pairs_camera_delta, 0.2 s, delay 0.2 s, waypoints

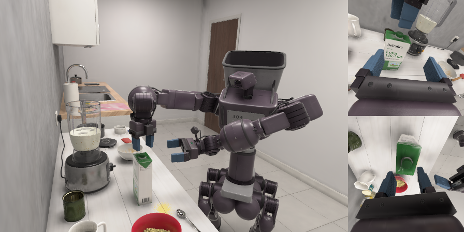R -124 116 914, -4 96 27, 74 -15 65, 51. L -9 148 983, -98 10 -16, -18 -43 88, 94. Camera 1398, 4 -97 -26

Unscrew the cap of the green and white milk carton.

R: position x=+0 y=+0 z=+0 | L: position x=-35 y=+88 z=+16 rotation rx=-4.3 ry=-6.9 rz=-11.8
